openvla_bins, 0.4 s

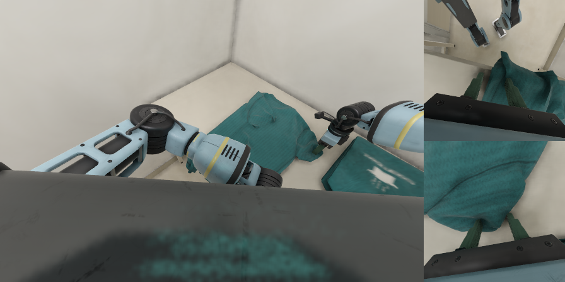R 485 29 639, 5 57 82, 72 -59 37, 55. L 113 233 510, -7 59 81, -69 -61 38, 47. Base. Camera 1372, 0 -53 -85

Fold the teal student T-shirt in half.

128 129 130 127 128 128 104 128 128 129 127 128 128 102 128 128 128
